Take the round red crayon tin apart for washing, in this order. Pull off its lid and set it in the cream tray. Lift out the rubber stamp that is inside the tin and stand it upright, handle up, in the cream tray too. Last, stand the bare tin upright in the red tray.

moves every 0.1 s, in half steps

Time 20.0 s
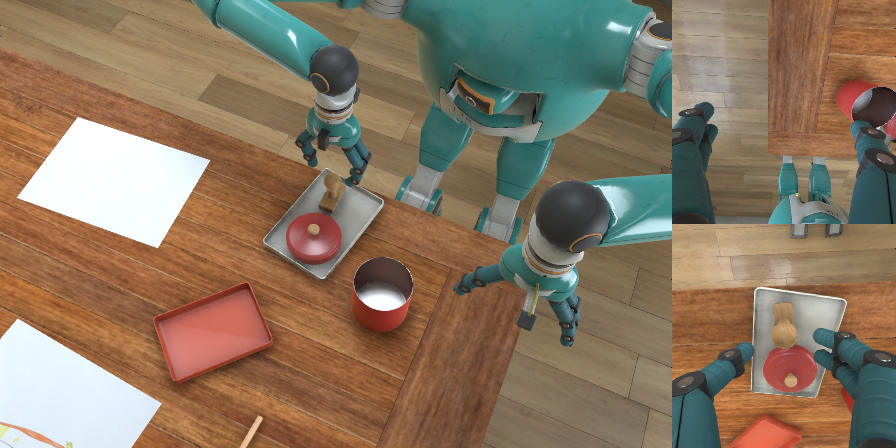C560 R503735417500600498592500460066t500458646i512540647m488541647e449677470 L563704336500600500409500542126t500575645i512426647m488426647e632664361

R518446459490488503500t500473500i500529500m500528500
R532466434486484503500t500477500i500523500m500524500
R544490417482480503500i500516499m500515499e524500427
R545500411480478505500t500492499e528500426
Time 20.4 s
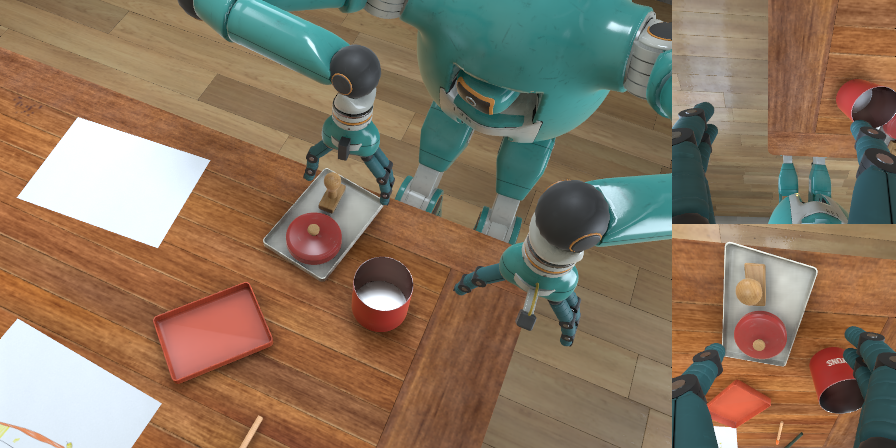C560 R510729402498599487596498473119t500432646i512567647m488568647e452676458 L563704336500600500409500542126t500575645i512426647m488426647e632664361

R543500412480478505500
R543502410480478503500
R541504408480478503500
R537504414482480503500
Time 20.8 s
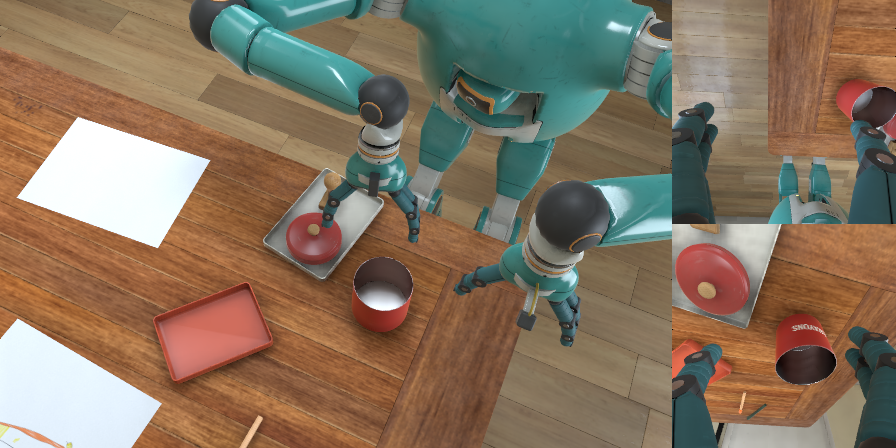C560 R519729381498596474599499489122t500430645i512569647m488569647e459678443 L563704336500600500409500542126t500575645i512426647m488426647e632664361

R534504424484482503500
R527502442488486503500
R518500461492492502500
R509498481494496500500
